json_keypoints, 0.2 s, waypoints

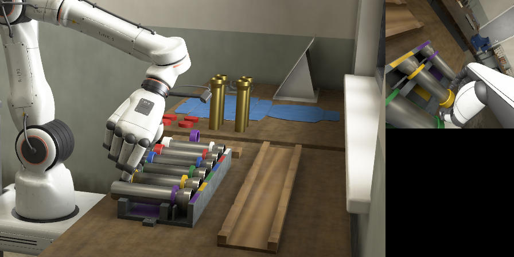R 323 -112 50, -28 10 -96, -2 -100 -10, 36, tips 21 27 176, 21 105 178, 9 63 97, -14 58 86, -31 57 78. Camera 750 -1450 495, -20 95 -23, 97 22 5
{"arm": {"points": [356.3, -124.3, 164.5, 323.6, -84.7, 52.5, 322.5, -140.0, 47.1], "thumb": [21.0, 27.0, 176.4], "index": [21.1, 105.4, 177.8], "middle": [8.9, 62.5, 97.3], "ring": [-13.7, 57.9, 86.3], "little": [-30.6, 57.0, 77.9]}}

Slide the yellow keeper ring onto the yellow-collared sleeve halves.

{"arm": {"points": [356.2, -125.2, 171.2, 323.5, -85.2, 59.3, 322.4, -141.0, 53.8], "thumb": [20.5, 27.4, 176.4], "index": [21.0, 106.0, 177.9], "middle": [8.9, 62.5, 98.3], "ring": [-13.7, 58.1, 86.5], "little": [-30.6, 56.0, 79.9]}}
